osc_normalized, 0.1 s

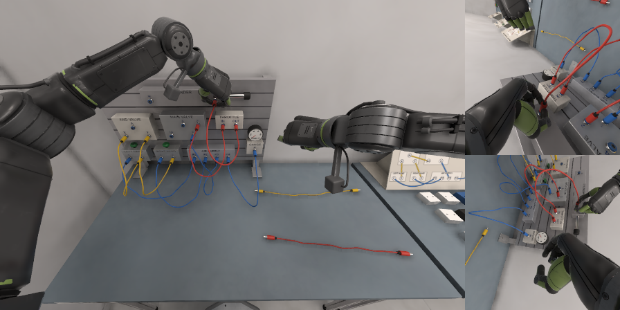R 481 -196 1165, 61 -35 -71, 49 87 0, 8, tips 17 30 107, 18 64 108, 6 43 74, -10 41 65, -21 39 59. L 613 56 1238, 65 17 -74, 4 97 25, 3, tips 19 -33 107, 19 -56 109, 6 -45 63, -10 -43 56, -22 -42 51. Base. Head 0 40. Camera 106 -1 1442, 76 0 -64, 0 -100 0

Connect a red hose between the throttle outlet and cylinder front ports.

[0.000, 0.000, 0.000, 0.000, 0.000, 0.000, 0.82, 0.000, 0.000, 0.000, 0.000, 0.000, 0.000, 0.000, 0.000, 0.000, 0.000, 0.000, 0.000, 0.000, 0.000, 0.000, 0.007, 0.000, 0.001, 0.000, 0.000, 0.000, 0.99, 0.000, 0.000, 0.000, 0.000, 0.000, 0.000, 0.000, 0.000, 0.000, 0.000, 0.000, 0.000, 0.000, 0.000, 0.000, 0.000, 0.000, 0.000, 0.000, 0.000]
